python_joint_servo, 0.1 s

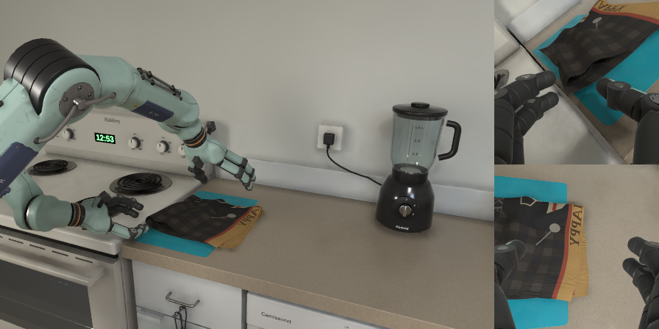R joints 16 31 12 83 -60 38 102, 795 -419 176, 60 -15 -78, -7 -99 13, 129, tips 0 -77 177, 15 75 178, -15 75 178. L joints -32 59 2 107 38 -56 52, 697 -188 50, 85 -37 -38, -51 -77 -38, 49, tips 0 37 176, 15 -35 178, -15 -36 178. Torso joints 486. Camera -139 -862 569, 88 35 -32, 38 -93 1
right.servo_j([0.275, 0.541, 0.203, 1.440, -1.050, 0.664, 1.781])
right.gripper.move(0.129)
right.move_thumb(0.000, -0.077, 0.177)
right.move_index(0.015, 0.075, 0.178)
right.move_middle(-0.015, 0.075, 0.178)
left.servo_j([-0.566, 1.029, 0.030, 1.866, 0.671, -0.983, 0.906])
left.gripper.move(0.049)
left.move_thumb(0.000, 0.037, 0.176)
left.move_index(0.015, -0.035, 0.178)
left.move_middle(-0.015, -0.036, 0.178)
torso.move(0.486)

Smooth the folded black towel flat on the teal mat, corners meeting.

right.servo_j([0.331, 0.536, 0.198, 1.480, -1.031, 0.594, 1.776])
right.gripper.move(0.130)
right.move_middle(-0.015, 0.076, 0.178)
left.move_thumb(0.000, 0.036, 0.176)
left.move_middle(-0.015, -0.035, 0.178)
